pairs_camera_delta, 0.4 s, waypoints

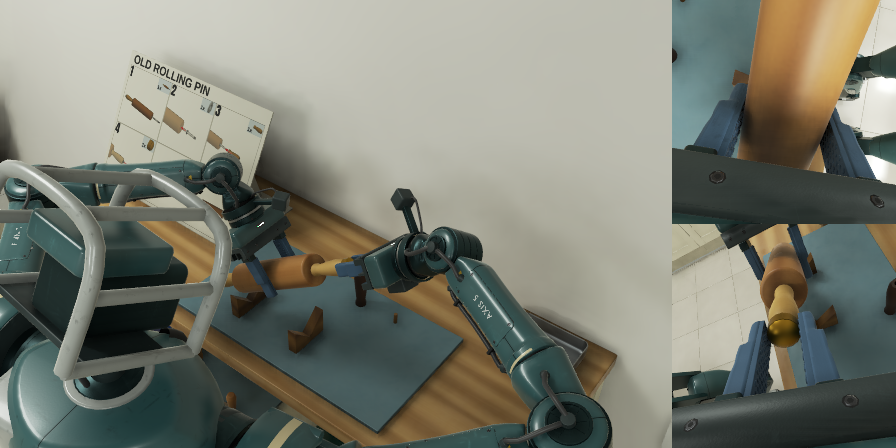R 23 63 1241, -63 12 76, 70 -32 63, 24. L -91 96 1389, 45 86 24, -63 50 -60, 54. Base. Camera 1957, -1 -78 -63

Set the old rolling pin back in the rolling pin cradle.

R: position x=+0 y=-1 z=+0 rotation rx=-1.5 ry=+0.1 rz=+1.1 grip=+16 | L: position x=+0 y=-2 z=-1 rotation rx=+0.3 ry=+0.1 rz=-0.5 grip=-10 | base forward=+0 left=+0 turn_left=+0.0
